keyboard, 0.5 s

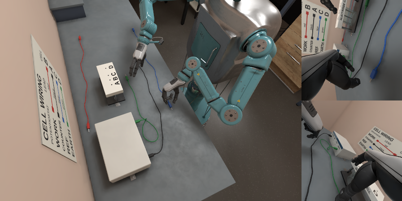R -29 707 598, -13 94 -32, -36 -34 -87, 96, tips 15 -12 123, 21 106 124, 4 106 125. L 147 760 435, 10 87 -49, 98 0 20, 13, tips 15 -27 125, 15 -67 125, 7 -43 74. Base. Camera 1711, 5 87 50, 100 -6 0

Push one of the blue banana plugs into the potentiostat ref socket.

L> d6 f34 w12 q8
